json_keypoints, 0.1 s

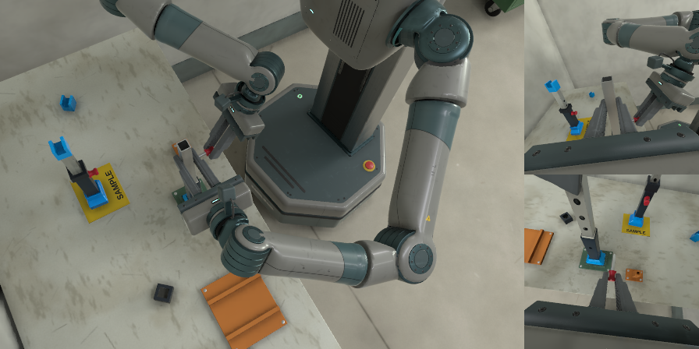R 516 27 892, 49 -9 -87, -18 -98 0, 17. L 609 69 1035, -17 -92 -35, -98 18 0, 22. Base. Camera 792 447 1914, -29 -27 -92, -76 65 6
{"right": {"points": [457.2, 36.8, 995.5, 519.5, 44.5, 891.6, 513.0, 8.6, 891.5]}, "left": {"points": [629.1, 179.8, 1076.9, 588.3, 72.9, 1035.3, 629.5, 65.3, 1035.2]}, "base": [0.0, 0.0, 0.000]}

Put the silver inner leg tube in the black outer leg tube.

{"right": {"points": [452.9, 58.6, 1010.5, 513.7, 58.1, 906.6, 510.2, 38.4, 906.5]}, "left": {"points": [629.3, 179.9, 1060.6, 599.3, 70.9, 1019.2, 618.9, 67.3, 1019.2]}}
